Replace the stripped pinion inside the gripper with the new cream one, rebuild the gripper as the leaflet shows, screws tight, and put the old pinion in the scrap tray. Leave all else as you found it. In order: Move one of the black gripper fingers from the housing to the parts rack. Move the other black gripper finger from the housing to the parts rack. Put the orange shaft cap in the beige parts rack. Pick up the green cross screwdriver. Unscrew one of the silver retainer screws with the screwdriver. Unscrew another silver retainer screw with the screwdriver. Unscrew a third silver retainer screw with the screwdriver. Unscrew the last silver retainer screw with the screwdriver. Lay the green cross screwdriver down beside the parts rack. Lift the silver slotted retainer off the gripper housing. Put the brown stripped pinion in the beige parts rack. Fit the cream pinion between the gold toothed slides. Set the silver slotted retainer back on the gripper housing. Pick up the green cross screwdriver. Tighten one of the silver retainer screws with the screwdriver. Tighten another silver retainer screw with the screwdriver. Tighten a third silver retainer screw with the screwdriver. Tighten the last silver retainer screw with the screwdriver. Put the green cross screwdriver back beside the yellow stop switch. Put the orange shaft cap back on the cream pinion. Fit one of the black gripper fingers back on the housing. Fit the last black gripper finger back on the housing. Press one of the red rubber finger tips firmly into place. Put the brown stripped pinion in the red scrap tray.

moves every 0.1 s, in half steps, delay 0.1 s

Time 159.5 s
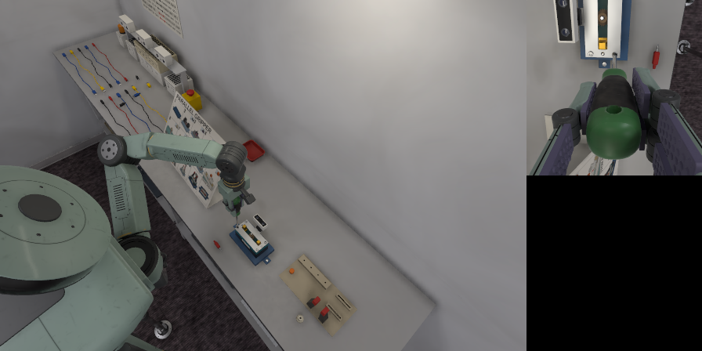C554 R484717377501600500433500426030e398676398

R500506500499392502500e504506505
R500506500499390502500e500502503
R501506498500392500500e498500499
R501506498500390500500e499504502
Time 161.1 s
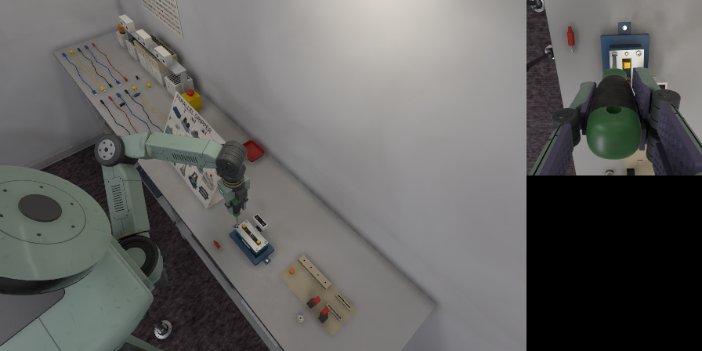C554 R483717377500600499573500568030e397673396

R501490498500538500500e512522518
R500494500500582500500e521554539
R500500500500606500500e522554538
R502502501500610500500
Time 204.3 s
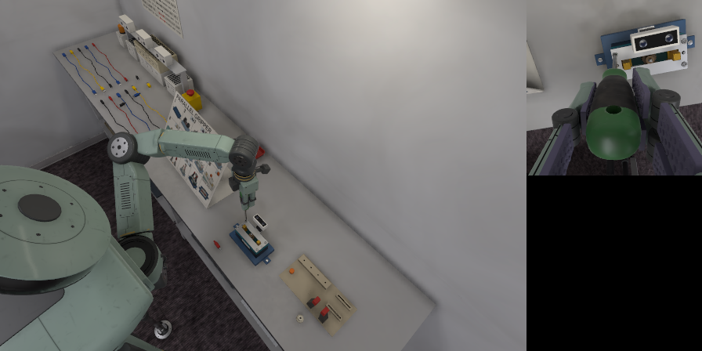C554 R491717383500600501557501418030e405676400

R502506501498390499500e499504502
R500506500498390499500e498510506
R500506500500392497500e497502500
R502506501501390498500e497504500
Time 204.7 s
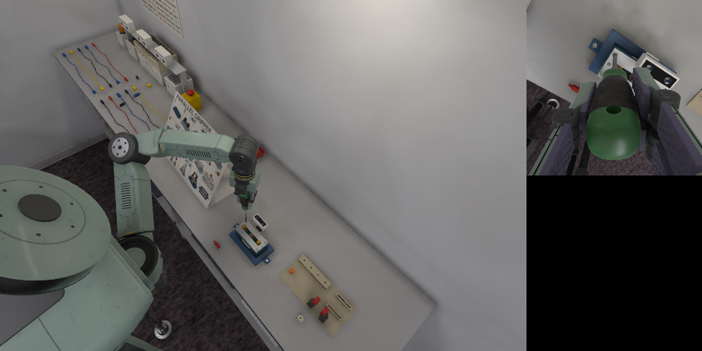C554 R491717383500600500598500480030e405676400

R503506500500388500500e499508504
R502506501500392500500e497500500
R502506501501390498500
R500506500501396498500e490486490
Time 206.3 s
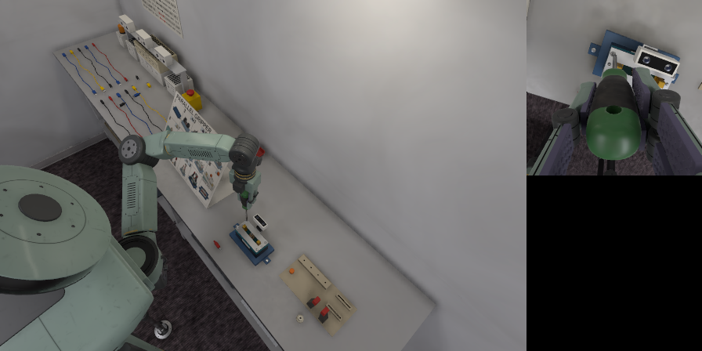C554 R492716383500600500582500442030e409684404

R500500500500612500500e497494498
R500498500500610500500e500500500
R500498500500610500500e500500500
R500500500500608500500e497496498
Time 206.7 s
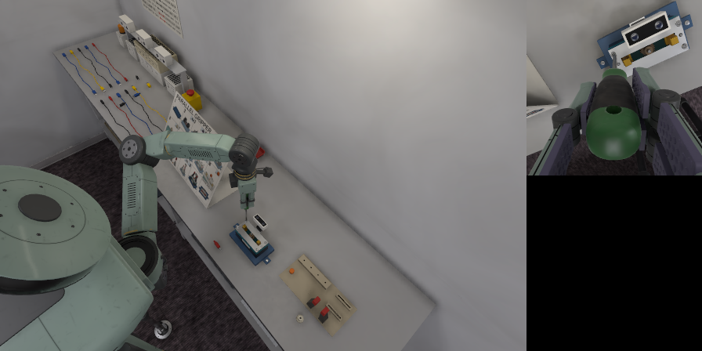C554 R492716383500600500515500401030e409684404

R500500500500608500500e500500500
R500500500500612500500e500500500
R500500500500610500500e503506502
R500500500500608500500e502502501
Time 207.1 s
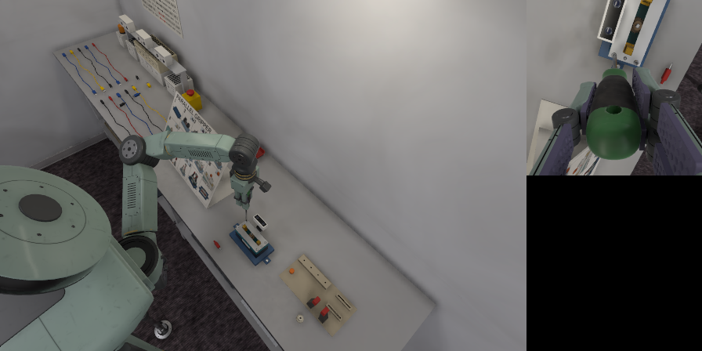C554 R492716383500600500440500420030e409684404

R500500500500610500500e497494498
R500498500500610500500e500498500
R500500500500610500500e500502500
R500500500500610500500e497496498
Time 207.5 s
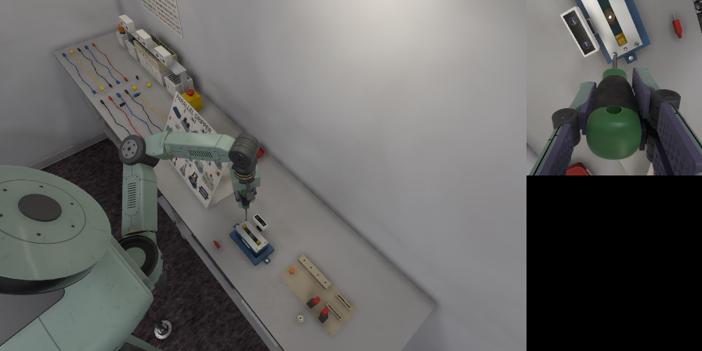C554 R492716383500600500401500486030e409684404

R500500500500610500500e500500500
R500500500500604500500e500498500
R500508500500566500500
R500512500
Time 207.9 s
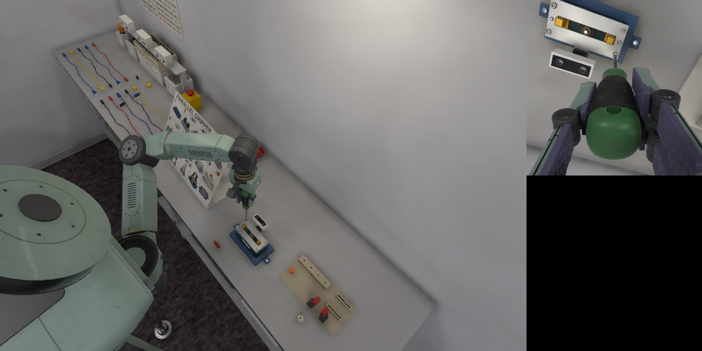C554 R492716383500600500418500557030e409684404

R498510499
R500506500500500500500
hold
hold
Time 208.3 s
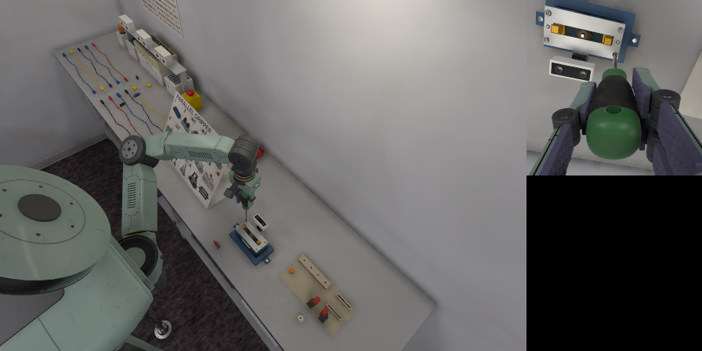C554 R491717383500600501421500561030e409685404

R499506502499484502500
R499506502500464500500e487482491
R499506502500434500500
R499506502499406502500
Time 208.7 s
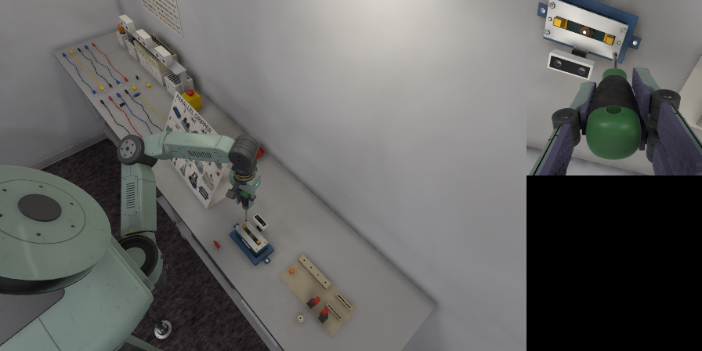C554 R491717383501600500412500547030e408683404

R500506500499394502500e485464480
R500506500499392502500e490476486
R500506500499392502500e498494496
R500506500499390502500e500506503
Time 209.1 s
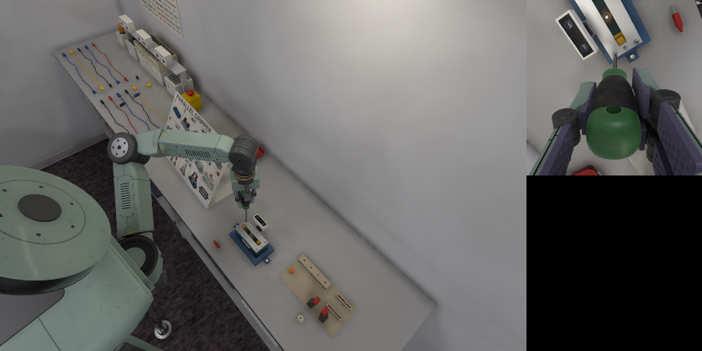C554 R491717383501600501403501475030e405676400

R498506499499392502500e499502502
R498506499497390500500e499504502
R498506499497390500500e499508504
R500506500497392500500e500502500
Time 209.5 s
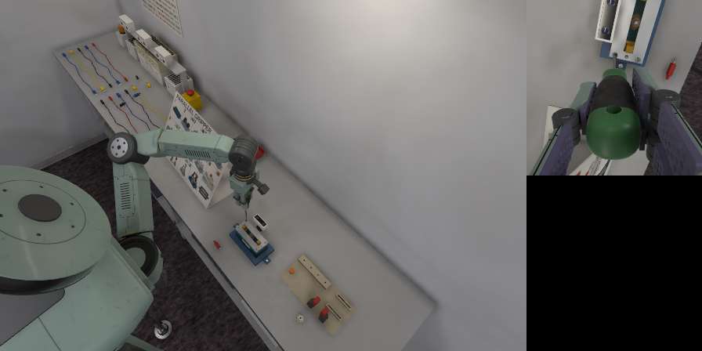C554 R491717383501600501448501414030e405676399

R500506500497392500500e500504503
R500506500497390500500e501508506
R501506498498390499500e499502502
R501506498498390499500e499504502
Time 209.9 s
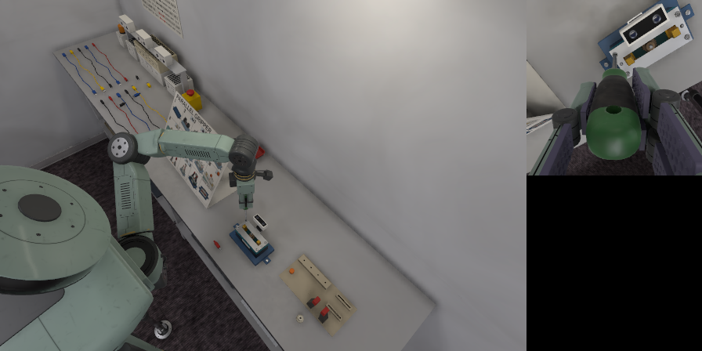C554 R491717383500600501522501403030e405676400

R501506498498392499500e501510506
R500506500498392499500e497502500
R500506500498392499500e497504500
R500506500498392499500e499510504
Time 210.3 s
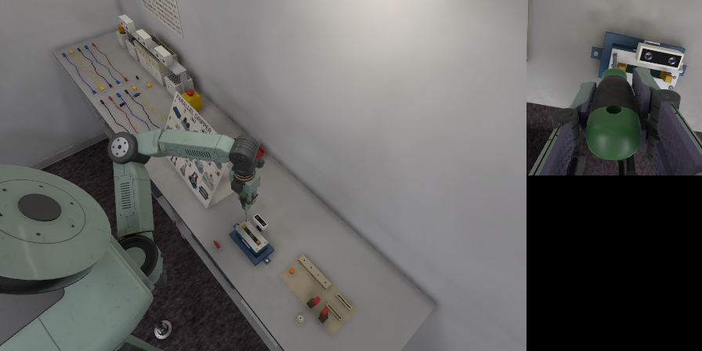C554 R491717383500600501584500445030e405676400

R502506501498390499500e499504502
R502506501498392499500e499502502
R501506498500390500500e497496498
R501506498500392500500e497498498
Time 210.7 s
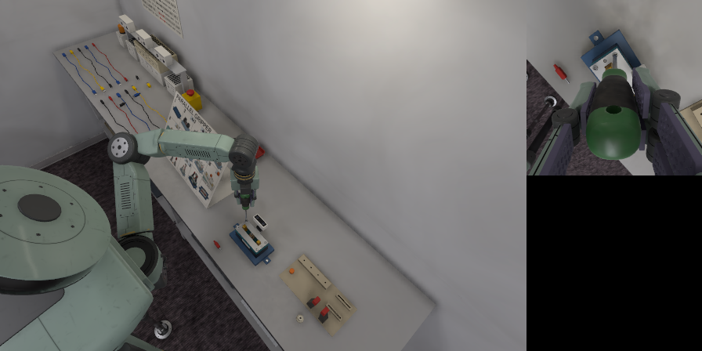C554 R491717383500600500598500519030e405676400

R502506501500390500500
R500506503498398499500e495492494
R500506503500432500500e499508504
hold
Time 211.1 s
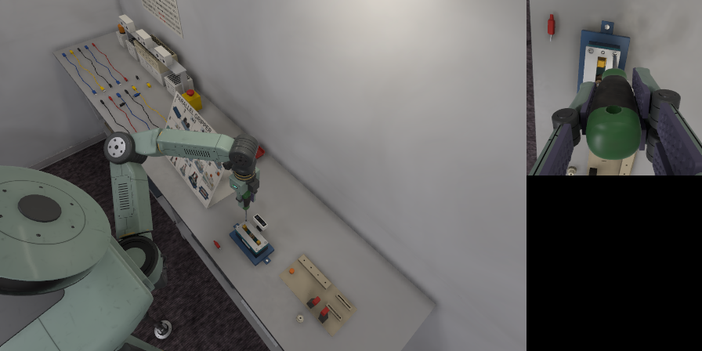C554 R491717383500600500561500580030e404673398

R500506500500494500500
R500506500
hold
R502506501500504500500
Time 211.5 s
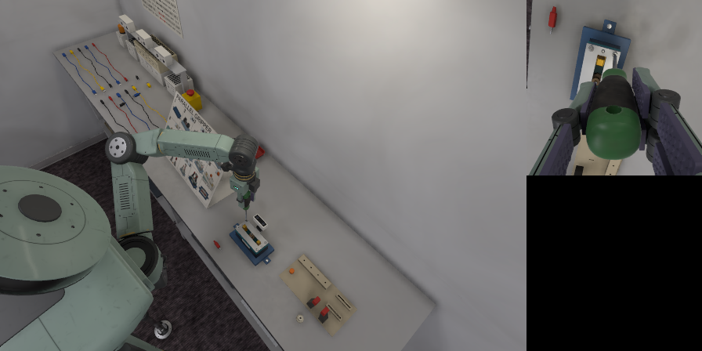C554 R491717383500600500557500582030e404674399

R502504501500510500500
R500494500
R500486500
R500484500500500500500
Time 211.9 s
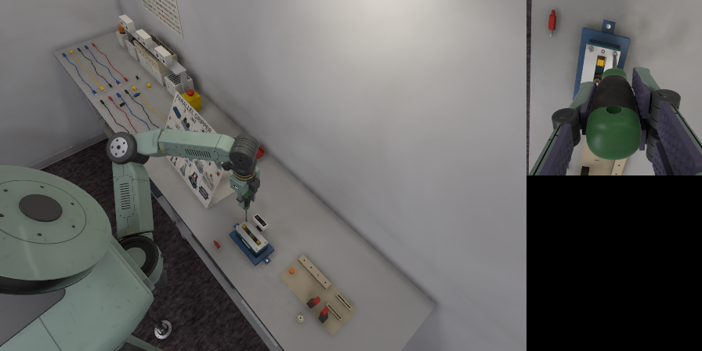C554 R491716383500600500560500580030e405675399

R500492500
hold
hold
hold
R501492498
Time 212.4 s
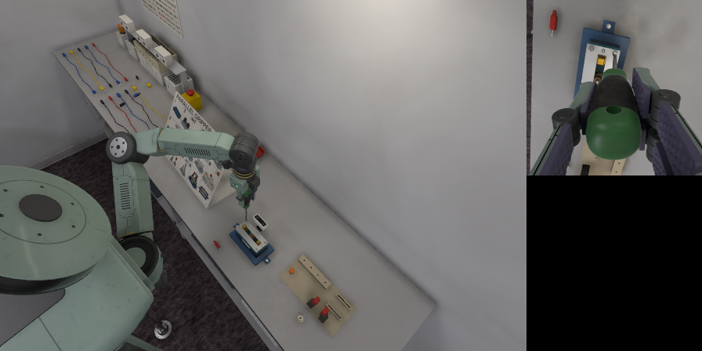C554 R491715383500600500561500580030e405674398

R502486494500502500500
R506486485500506500500
R511494471500512500500
R520498448500520500500
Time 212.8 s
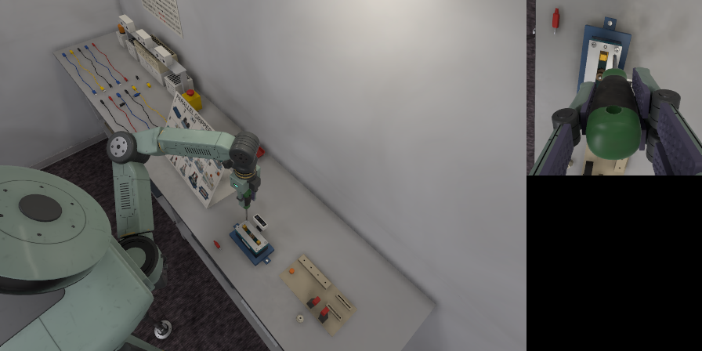C554 R492713381500600500563500578030e406673398

R527500431500526500500
R531500419500530500500e554492504
R532500417498530499500e559494503
R528500426498526499500e553492498
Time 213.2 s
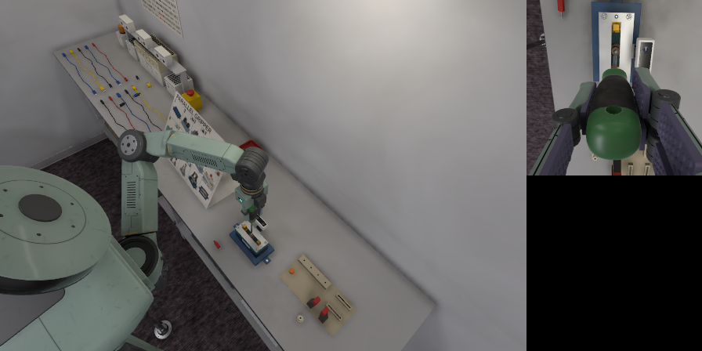C554 R498713366500600500577500564030e414671398

R522500442500520500500e542492496
R514502463500514500500
R507506483
R502504494498502499500
